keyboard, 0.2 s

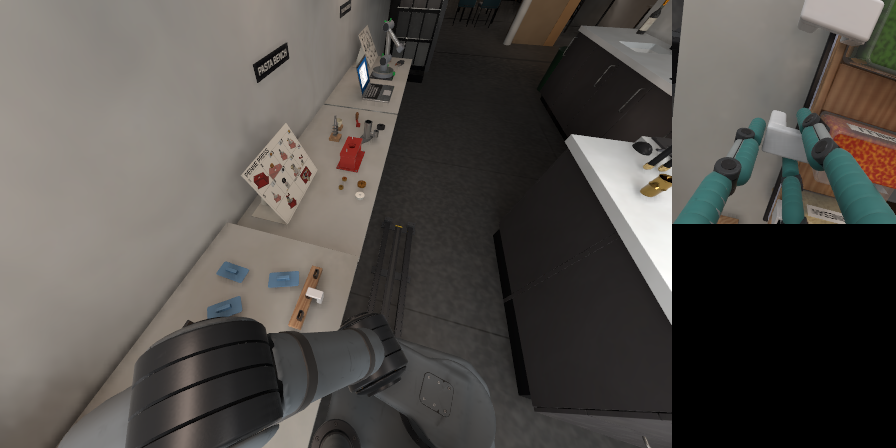R -248 664 -71, 2 100 -2, -73 0 -68, 39. Base. Camera 779, 0 79 61, 100 0 0

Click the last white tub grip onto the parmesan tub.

> r4 z8
